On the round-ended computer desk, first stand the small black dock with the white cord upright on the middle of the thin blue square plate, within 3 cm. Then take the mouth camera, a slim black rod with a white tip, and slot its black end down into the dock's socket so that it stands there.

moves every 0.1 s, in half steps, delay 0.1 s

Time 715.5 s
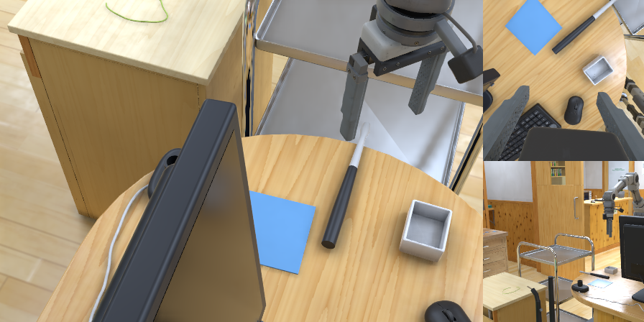C554 R541645367500600500591500542080e621556348

hold
R488512505504496504500
R469528513509492507500
R450548520515488513500
R432562528522484518500
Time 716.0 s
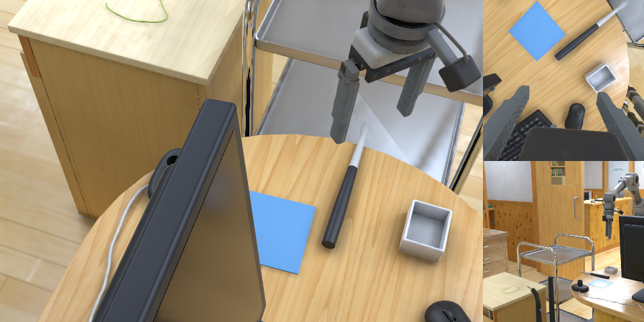C554 R537648369497600504589501546080e619557348

R424570531524480522500
R421570533524480522500
R421570535526480524500
R419570533526480524500
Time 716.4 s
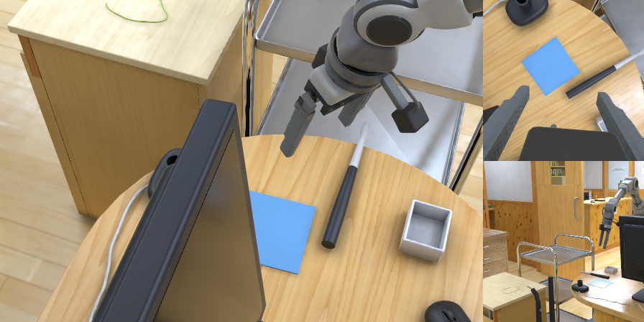C554 R523662376482597518582504557080e611564347

R418570529526480524500
R418568531526480524500
R418570529526478524500
R418568531526478524500
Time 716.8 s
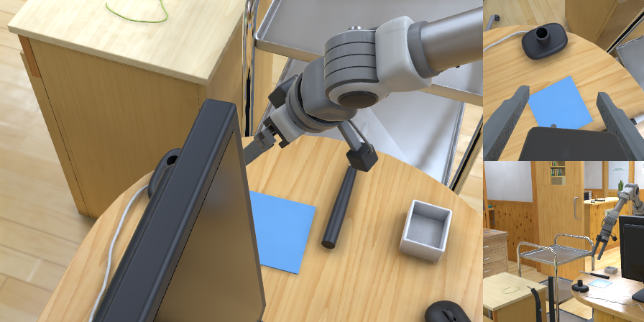C554 R506676382464588532572505569080e601575344

R420568531524480522500
R422564529524480522500
R432556526522484520500
R447542519517486517500
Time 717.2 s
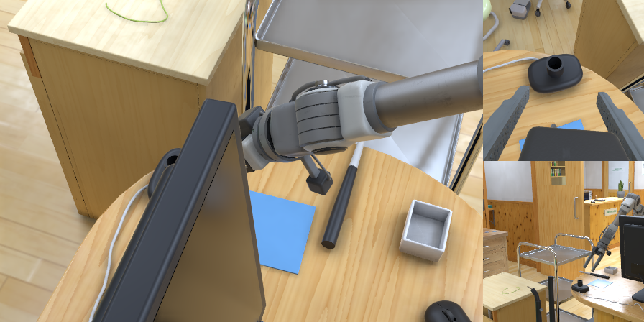C554 R491690389448576539561502579080e591591340

R467526511511492511500
R484512505
hold
hold
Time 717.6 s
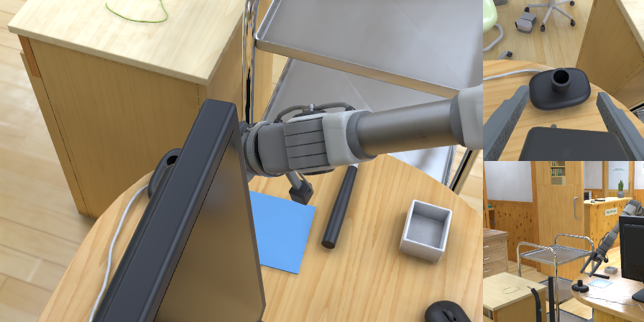C554 R485695391442570541558500582080e587602337

hold
R486518505500500500488
R473536512
R464550521
R462548521
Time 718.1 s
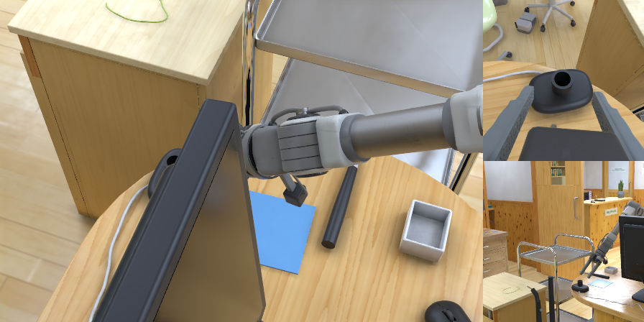C554 R482698392442570541558500582068e586607339

R466542521
R471534517
R483518511
hold
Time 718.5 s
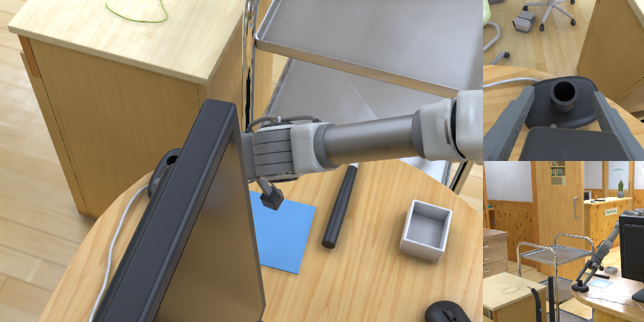C554 R476707396442570541558500582068e584621347

hold
hold
hold
R500498500500498500460
R500500500500500500460
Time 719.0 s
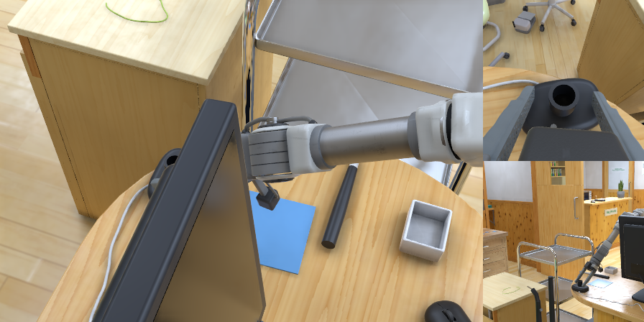C554 R475708397441570541558500582068e584623348

R500500500500500500460
R500500500500500500460
R500500500500500500465
hold
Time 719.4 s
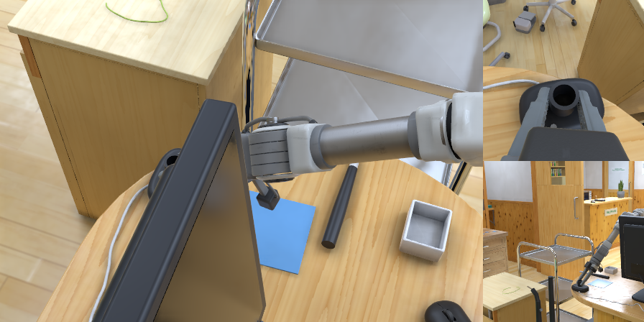C554 R475708396441570541557500582031e584623348

R502488498
R506466497
R513450493
R523452486
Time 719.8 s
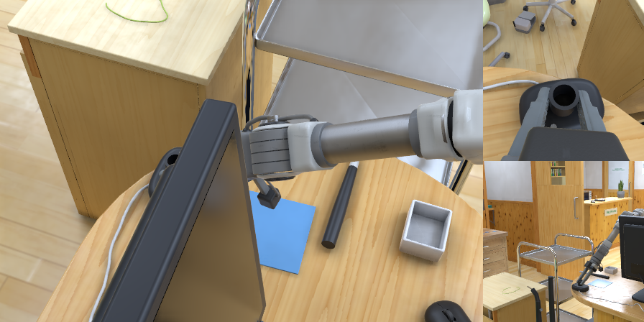C554 R475705396442570541558500582031e584620347

R523470484
R513486493
hold
hold
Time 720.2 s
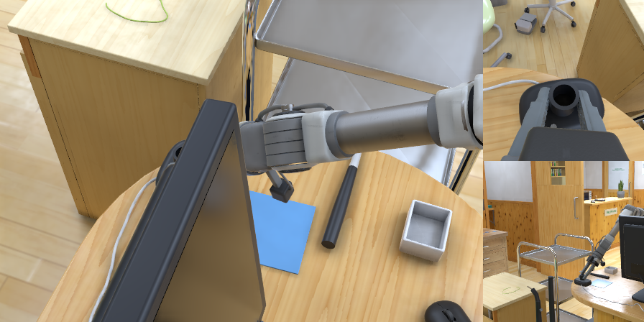C554 R479699394441570541557500582031e585610343

hold
R517498489502492502500
R534498479502482502500
R553498465500472500500
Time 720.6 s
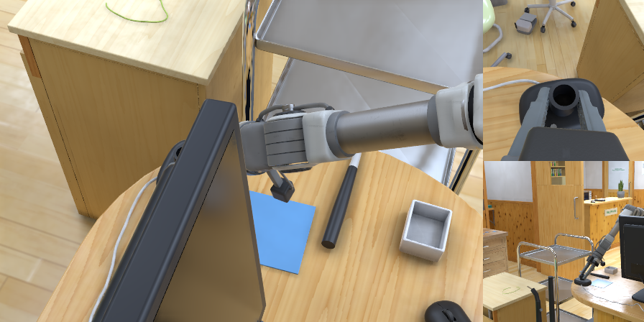C554 R480699394441570540556500583031e585609342

R565498462500468498500
R572500456500464500500
R572500454500462500500
R572500454500462500500
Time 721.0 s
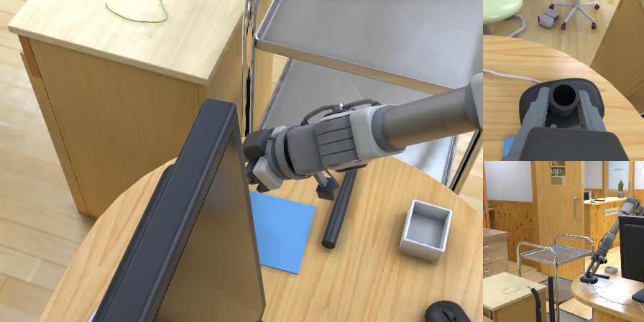C554 R492699386433569527537500593031e589595340

R572502456500464500500e521456512
R565518458500470498500e510480503
R552534471500480498500
R531540481500490500500
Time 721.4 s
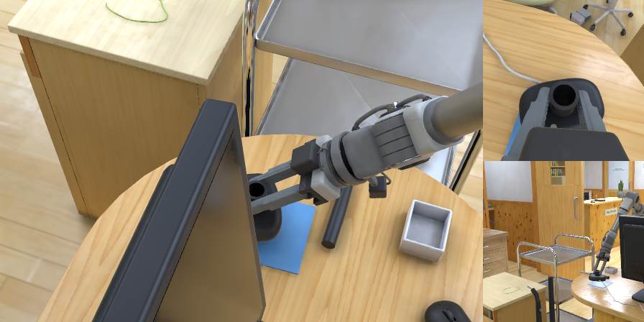C554 R506700377429569510513500599031e593587342

R515534491
R504520498
hold
R500500502500500500500
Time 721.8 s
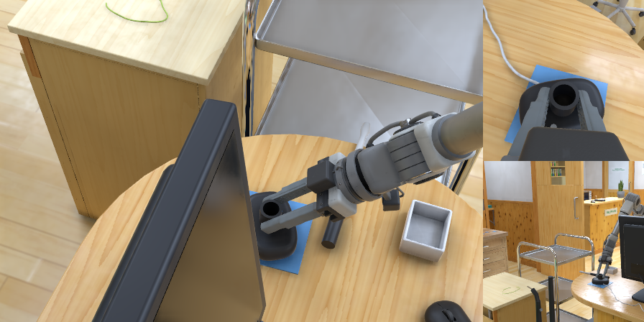C554 R510707374428569507509500600031e592591341

hold
hold
R500502500500500500525
hold
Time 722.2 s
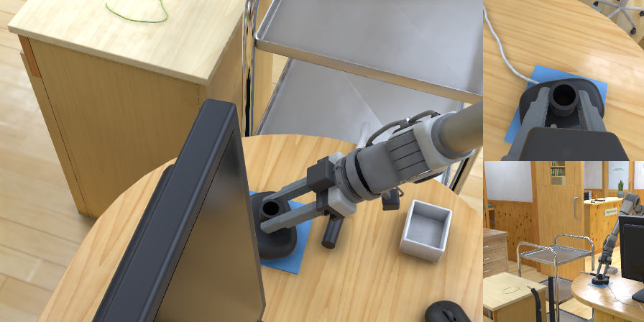C554 R510707374428569506509500600031e592591341

hold
hold
R508486499
R520462498500498500500
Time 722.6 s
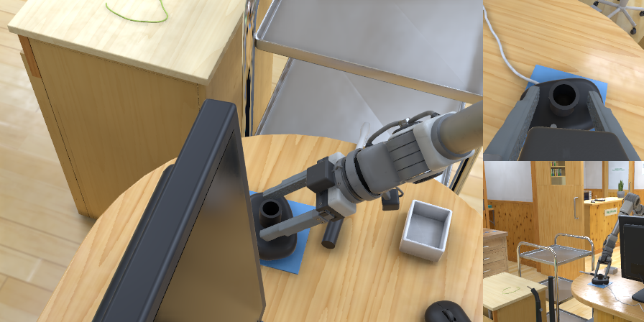C554 R510707374428569506509500600056e592591341

R532448499502490498500
R539456505503478494500
R537474509505468492500e526462548
R531488509507462489500e518480551
